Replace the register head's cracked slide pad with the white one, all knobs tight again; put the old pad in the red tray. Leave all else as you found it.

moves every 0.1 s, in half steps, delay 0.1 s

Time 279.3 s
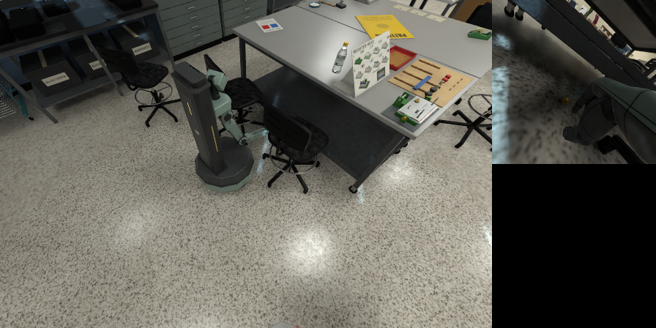C556 R586939652524596514583472549021t519528649i520584650m508552590r487548580e479871577

B531500500
B519500500
hold
hold
R506508500 B500500500
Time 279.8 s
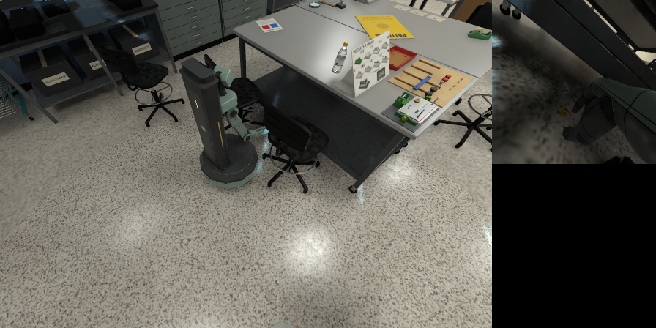C556 R595939660523596514583473549021t519528649i520584650m508552590r487548580e490871587

R511522501
R513526499
R516522499
R530518503499502501500
R541516506
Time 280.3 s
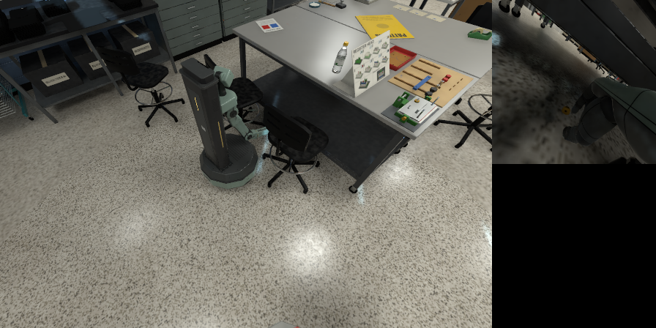C556 R600946660523596514583473549021t519528649i520584650m508552590r487548580e496869590

R542510508499502501500
R532510506
R520504504
hold
hold
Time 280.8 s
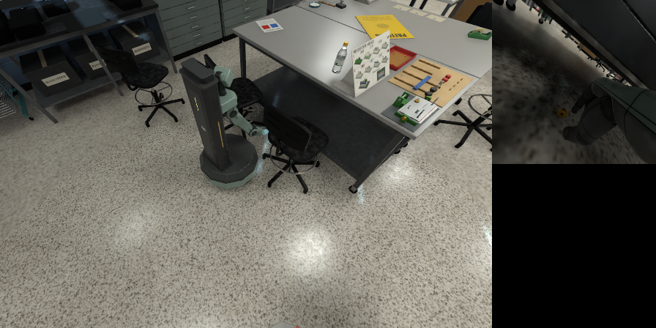C556 R607947662523597513584474548021t519528649i520584650m508552590r487548580e505863595

hold
hold
R500498500e496508498
Re492520497
R500500500e489530494
R501500501e490528495
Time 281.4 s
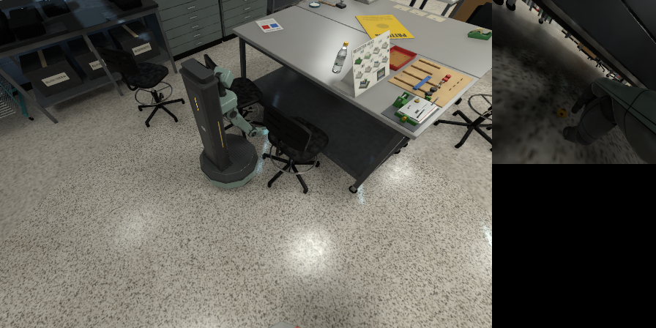C556 R607947662523597513584474548021t519528649i520584650m508552590r487548580e504867594

Re494520497
R500500500
hold
hold
hold
R501502507498504504500
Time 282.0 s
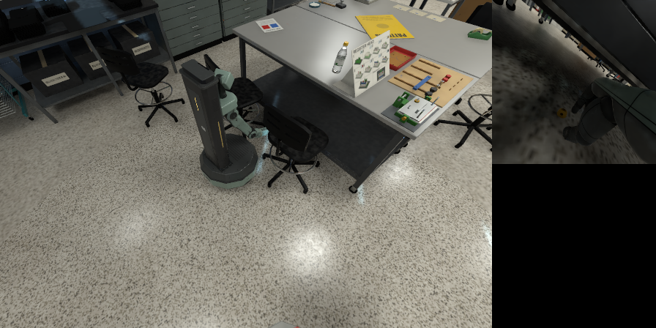C556 R607947662523597513584474548021t519528649i520584650m508552590r487548580e503870593

R502502514497506506500
R505502520
R507502523500500503500
R510504520
R510504518500500500500
